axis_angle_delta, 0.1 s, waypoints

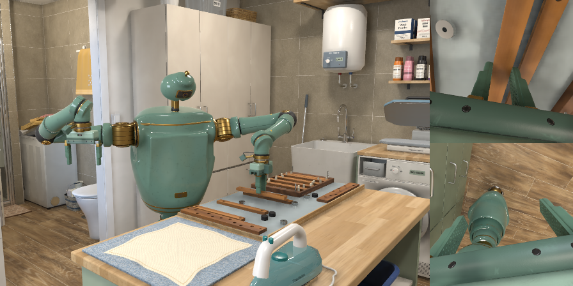R 267 -420 212, 0 0 -100, -50 -87 0, 110. L 404 280 62, 0 -1 -100, -48 87 0, 27. Base. Camera 1829 -498 497, -92 37 -14, 37 93 0

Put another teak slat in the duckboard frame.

right position: 0.0 0.0 0.0; rotation: -0.47 0.04 0.88 0.8
left position: -0.9 1.4 1.9; rotation: 0.97 -0.21 0.11 0.3; gripper: 0.0
base: 0.0 0.0 0.0
